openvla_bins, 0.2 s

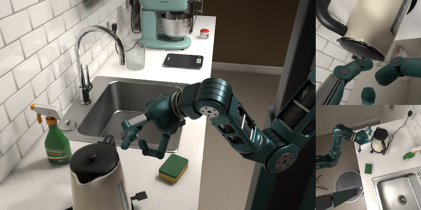R -74 95 708, -75 63 20, 19 50 -85, 10, tips 0 0 153, 17 10 113, -17 10 113. Camera 709, 0 -85 -53

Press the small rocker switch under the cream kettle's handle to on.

142 149 151 130 130 130 17 128 128 128 128 128 128 128 128 128
